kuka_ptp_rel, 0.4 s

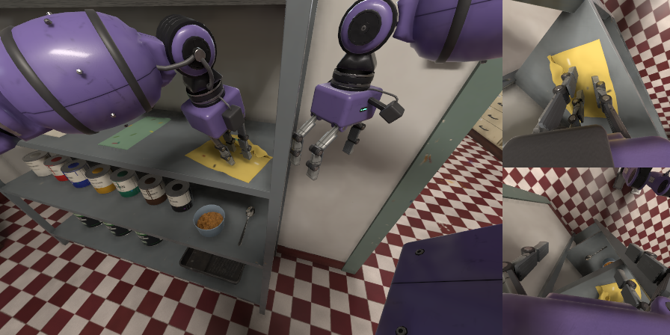R joints 64 130 -27 123 122 -77 29, 436 -361 971, 0 0 -100, 0 100 0, 128. L joints 126 36 -65 93 -91 83 107, 578 -192 962, 14 -31 -94, -34 88 -33, 24. Torso joints 294. Camera 214 -41 1231, 68 -38 -62, -48 -87 0

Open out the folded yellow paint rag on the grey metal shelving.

R: PTP_REL {A1 -0.03, A2 -0.03, A3 0.05, A4 -0.01, A5 -0.01, A6 -0.02, A7 0.03}
L: PTP_REL {A1 0.61, A2 -1.10, A3 -0.41, A4 -0.60, A5 0.38, A6 1.07, A7 2.64}
L: GRIP(23.6)
